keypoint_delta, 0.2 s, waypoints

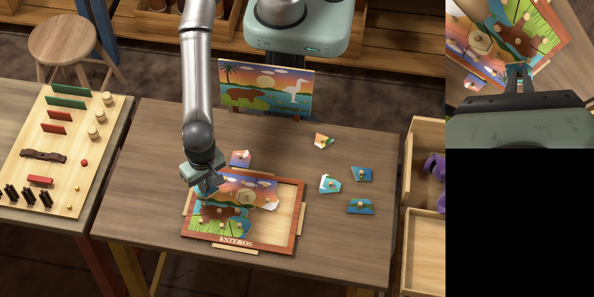R -116 1415 884, 0 100 0, -81 0 -58, 11. Base. Camera 1480, -4 81 58, 100 5 0

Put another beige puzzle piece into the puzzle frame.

R525499486499500493502500505 B500500500
